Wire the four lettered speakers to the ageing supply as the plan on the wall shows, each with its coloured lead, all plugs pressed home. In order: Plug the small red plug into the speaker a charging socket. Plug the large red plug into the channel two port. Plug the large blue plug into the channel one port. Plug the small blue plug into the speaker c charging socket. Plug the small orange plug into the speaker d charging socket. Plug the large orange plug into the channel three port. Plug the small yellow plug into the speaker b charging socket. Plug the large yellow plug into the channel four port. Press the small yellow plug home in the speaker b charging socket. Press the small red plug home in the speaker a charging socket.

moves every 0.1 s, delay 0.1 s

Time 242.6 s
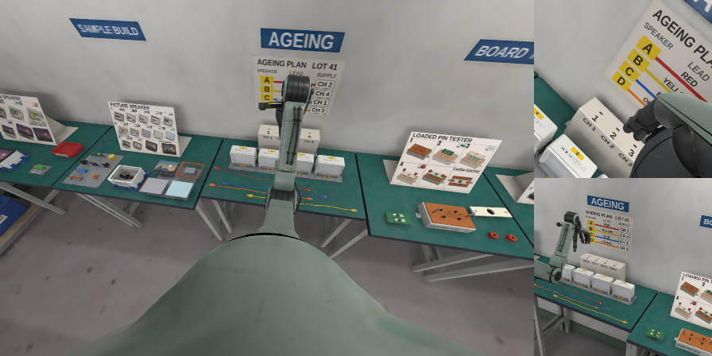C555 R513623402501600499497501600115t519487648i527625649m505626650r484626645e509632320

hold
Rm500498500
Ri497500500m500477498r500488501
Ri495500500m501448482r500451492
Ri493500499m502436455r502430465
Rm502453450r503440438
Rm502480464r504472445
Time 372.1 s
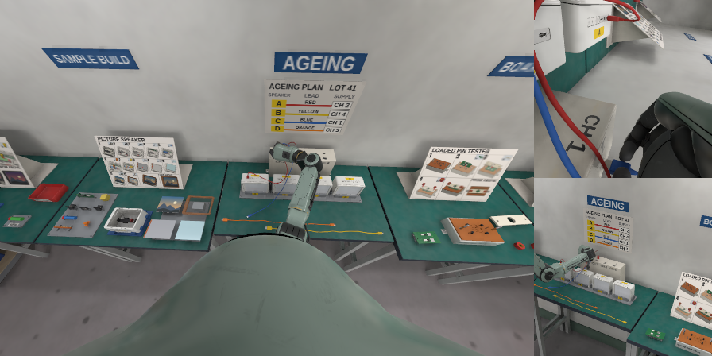C555 R517675424500545589400493503002t522540629i524569632m508553577r486551569e516651295

R490497506500500501500r500499502
R489498508
R490499510
R491500512
R493500514
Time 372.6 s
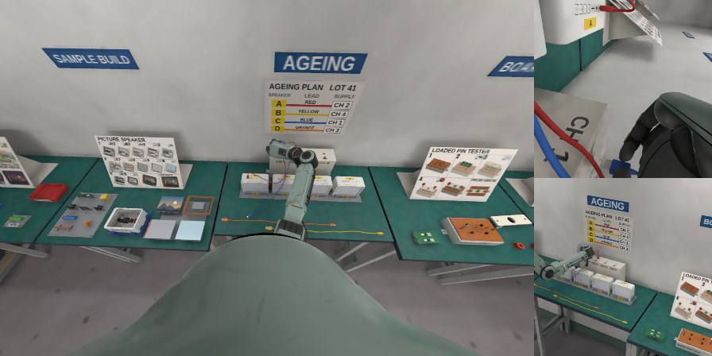C555 R511674428499545589400492503002t522540629i525569632m508553580r487550571e515650297

R496499516
R498499516
R499500513
R499500510
hold
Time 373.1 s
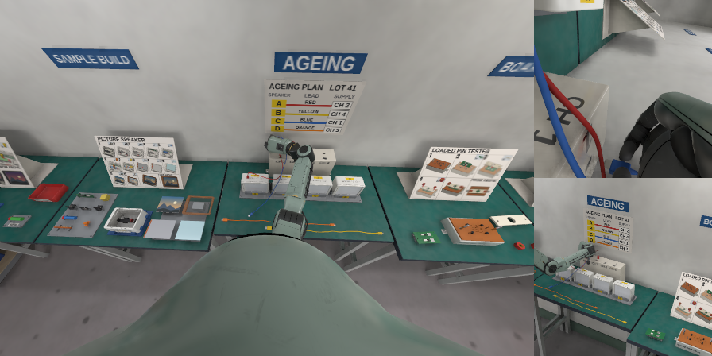C555 R510674436499545589400492503002t522540629i525569632m508553580r487550571e515645304

hold
hold
R500500500
hold
R500500502
R500499503
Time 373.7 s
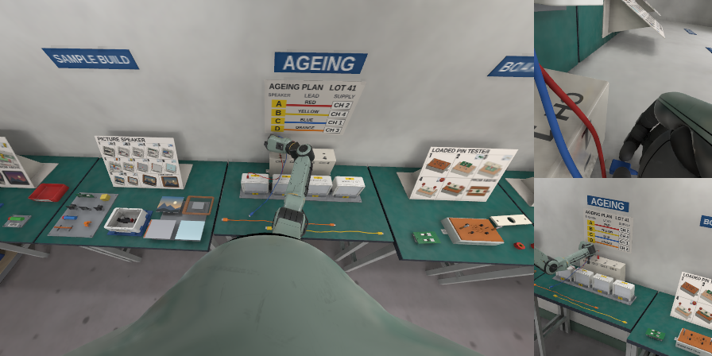C555 R510674437499545589400492503002t522540629i525569632m508553580r487550571e515644306

R500499504
R500499503
R500499503
R500500503
R500500503
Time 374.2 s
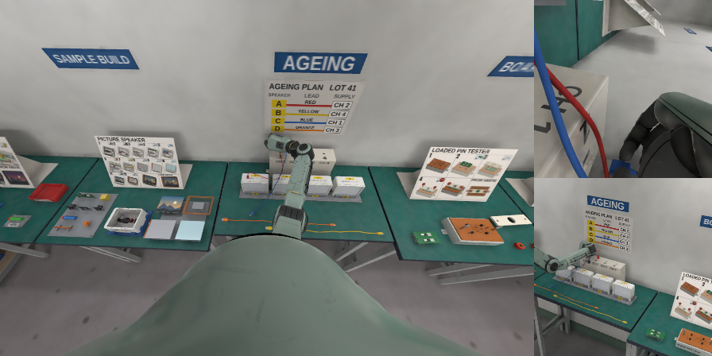C555 R510674439499545589400492503002t522540629i525569632m508553580r487550571e516643308

R500500502
R500500501
R500500501
hold
R501500502
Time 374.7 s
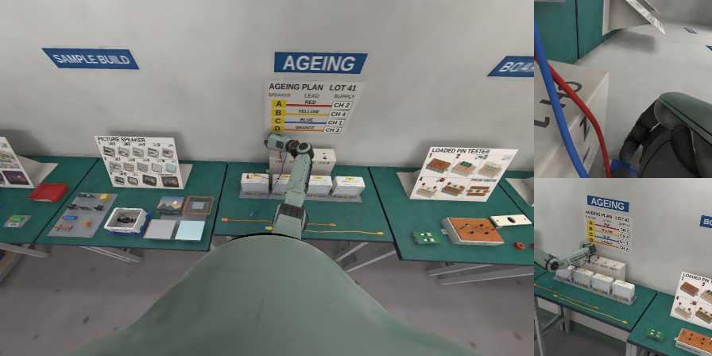C555 R510674440499545589400492503002t522540629i525569632m508553580r487550571e516642309

hold
R500500503m500500501r500500501
R500500504t501505498i501495497
Ri501494497m500500499r500501499
R500500504t500506498m500501497r500501497
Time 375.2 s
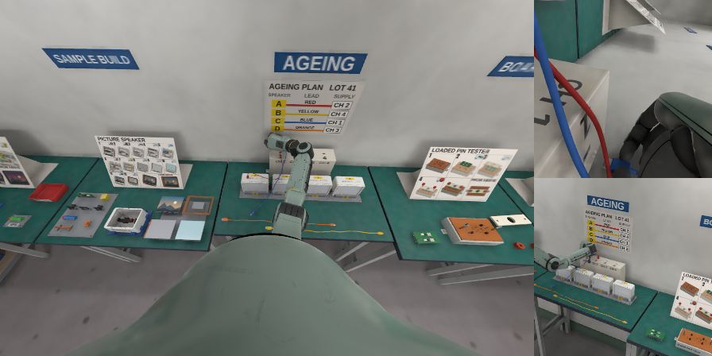C555 R510674441499545589400492503002t523540629i525569631m508553581r487550572e516641310

Rt500507498i501493497
R500501500m500501497r500501497
hold
Rt500507497m500500498
hold
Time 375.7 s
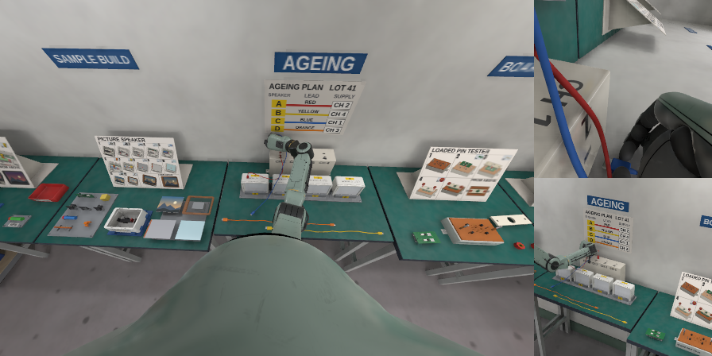C555 R510674441499545589400492503002t522540629i525568632m508554577r486552568e516641309

hold
hold
R501499503
R501499504
R501499505
R501499506
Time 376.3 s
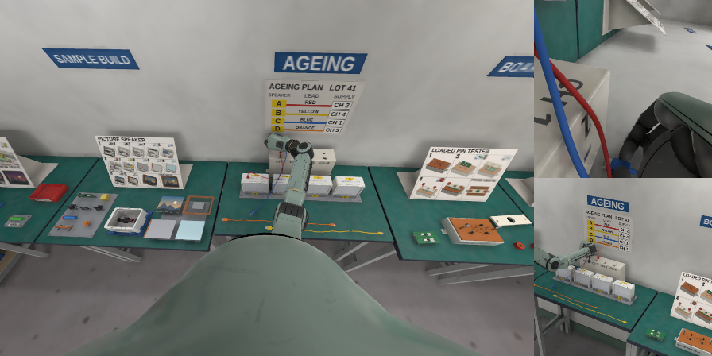C555 R510674441499545589400492503002t523540629i525568631m508554576r486552568e516641310

R501499507
R501500507
R501499508
R501499508
hold
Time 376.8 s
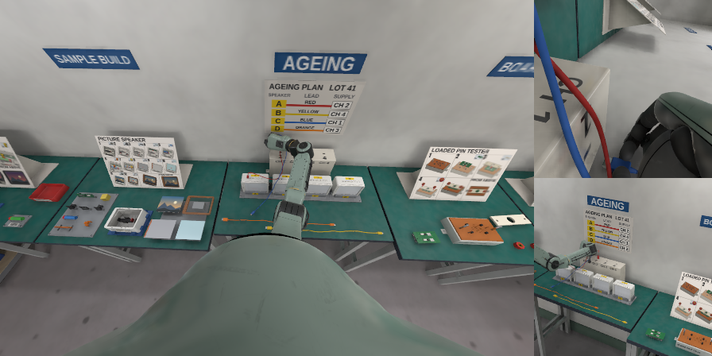C554 R510674442499545589400492503003t523539628i525569631m508554576r486552568e516640311

hold
hold
R501500503
R501499498
R501500492
R500500487500500499500
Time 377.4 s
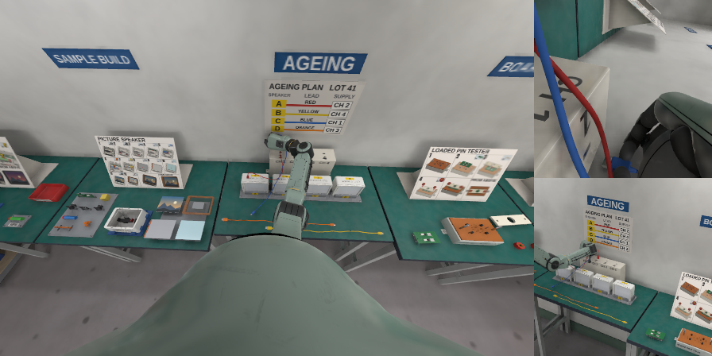C555 R510674441499545589400492503003t523539629i525569631m508554576r486552568e516641310

R499500482t501506498i501494497
R498500480500500499500t501504499i501496498m500500502r500499501
R499501480500500498500m500500503r500499502
R501501482t500505498i500495497
R503501484500500499500i500494497
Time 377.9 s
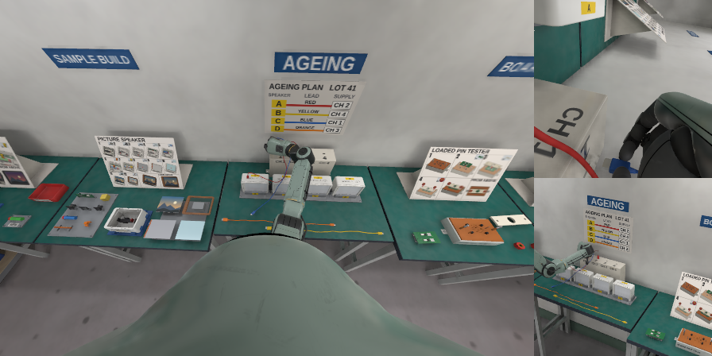C555 R510674433500545589400494503002t522540629i525569632m508554577r486551568e514648300

R505501487i500495497
R508502491t501504498r500500501
R510501495m500499501
R511501498m500499502r500499502
R511502500i501496498
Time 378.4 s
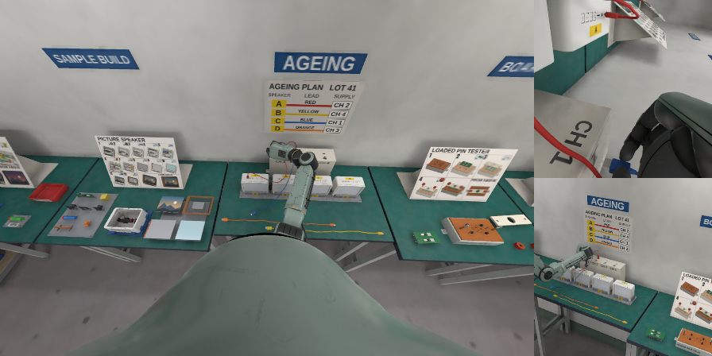C555 R513675425501545589400496504003t522539629i524569632m508553579r486551570e514651295

R510501501
R507500500
R503499500
hold
hold
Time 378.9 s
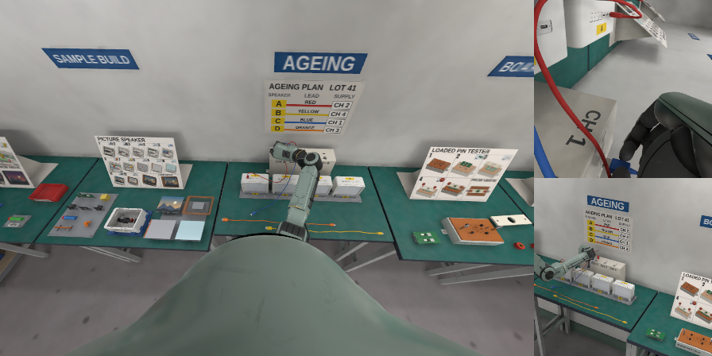C555 R517675425501545589400495503002t523539629i525569632m508553581r486550572e516651296

hold
R500500499
R500500497
R499500496499500500500
R499500496
R500500497499500500500
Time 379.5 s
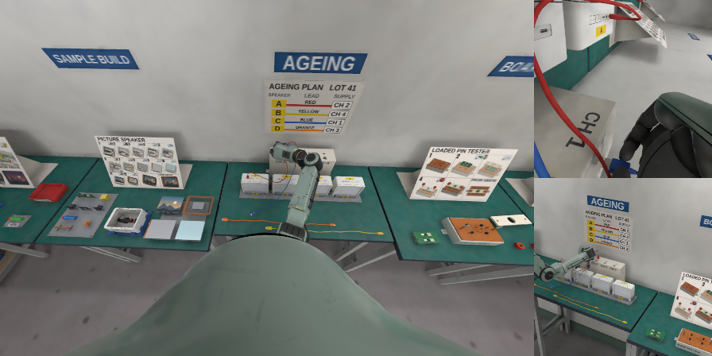C555 R517675424501546589400496504002t523539629i525569632m508553581r486550572e516651295

R500501499
hold
hold
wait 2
R501500500
R501501500
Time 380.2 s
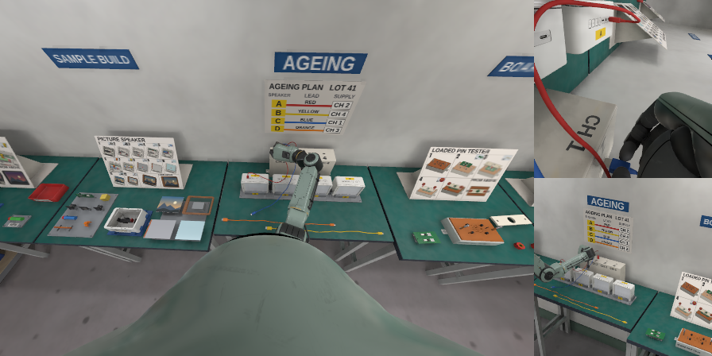C555 R517675424501546589400496504002t523539629i525569632m508553581r486550572e516651294

hold
R500501500
R500501500
R500501500
hold
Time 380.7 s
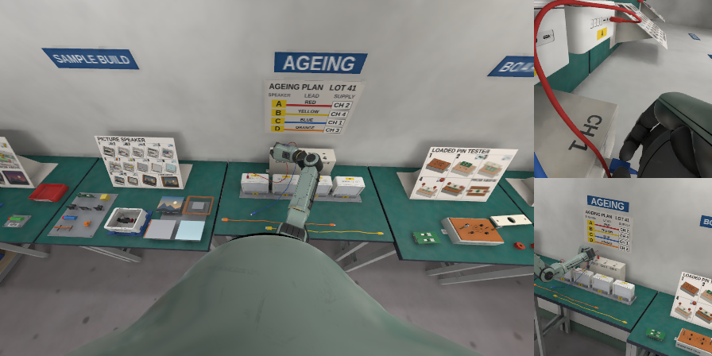C555 R517676424501546589400496504002t523539629i525569632m508553581r486550572e516651295

hold
R500501500500498500500
R501501500500496500500
R501501500499499500500
R499501500499503500500
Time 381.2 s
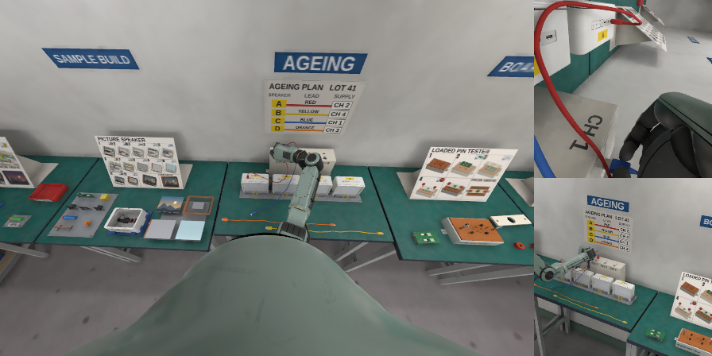C555 R517676424499546589400496501002t522539629i525569632m508553581r486550572e517650296

R498501500500505500500
R499501500501505500500t501505498i501495497
R500501500500501500500i501494497m500500499r500501499
R500501500500497500500t500504499i500496498
hold
